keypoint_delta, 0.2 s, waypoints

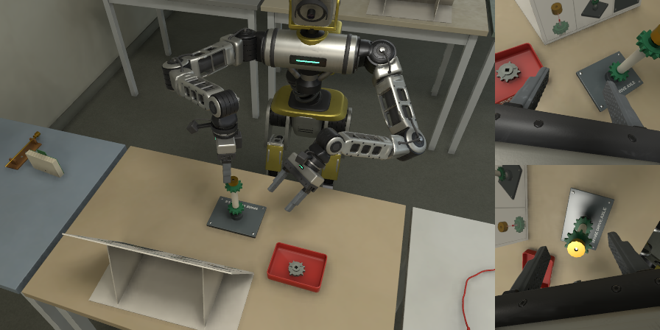R -101 852 801, -6 99 -13, -14 12 98, 80. L 52 922 748, -66 64 -40, -52 0 85, 75. Base. Camera 1070, -3 72 69, 100 5 0

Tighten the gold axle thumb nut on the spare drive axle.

R479502535510475464468503447 L500500501 B500500500
